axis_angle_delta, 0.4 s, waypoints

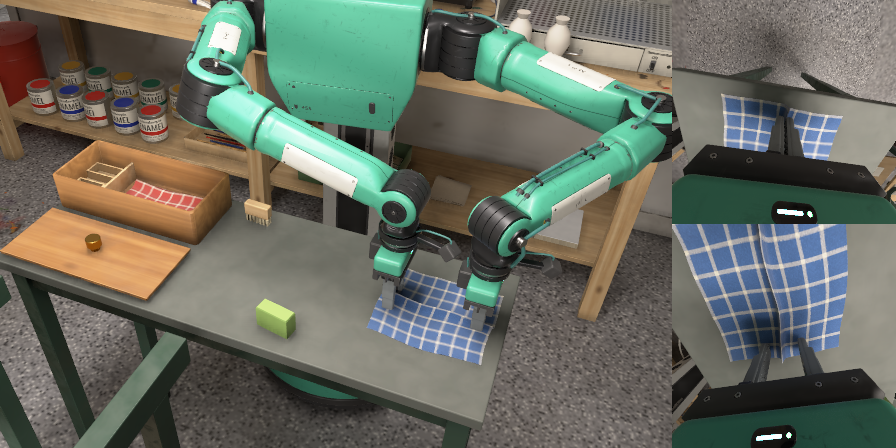R 553 200 18, 0 0 -100, 99 -16 0, 41. L 578 351 14, 0 0 -100, 99 -15 0, 2. Base. Camera 1366 280 831, -76 -17 -63, -24 97 2

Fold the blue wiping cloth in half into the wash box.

right position: 0.0 0.0 -0.6
left position: 0.0 0.0 0.0; rotation: 0.04 -1.00 0.03 0.1; gripper: 0.0
base: 0.0 0.0 0.0
